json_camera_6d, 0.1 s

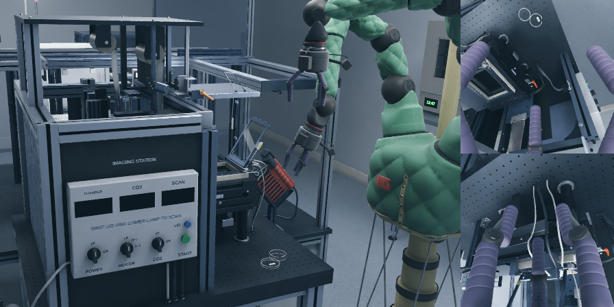R 216 52 1819, -40 87 27, 42 44 -80, 47. L 228 -145 1494, -3 96 27, 43 26 -87, 102. Camera 780, 3 -96 -27
{"right": {"position": [0.216, 0.052, 1.819], "rotation": [0.815, 0.208, 0.541, 0.418, 0.437, -0.796], "gripper": 0.047}, "left": {"position": [0.228, -0.145, 1.494], "rotation": [0.903, -0.091, 0.420, 0.428, 0.260, -0.865], "gripper": 0.102}}

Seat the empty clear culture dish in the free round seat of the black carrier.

{"right": {"position": [0.217, 0.056, 1.817], "rotation": [0.811, 0.205, 0.548, 0.426, 0.436, -0.793], "gripper": 0.087}, "left": {"position": [0.228, -0.145, 1.494], "rotation": [0.903, -0.090, 0.420, 0.428, 0.261, -0.865], "gripper": 0.102}}
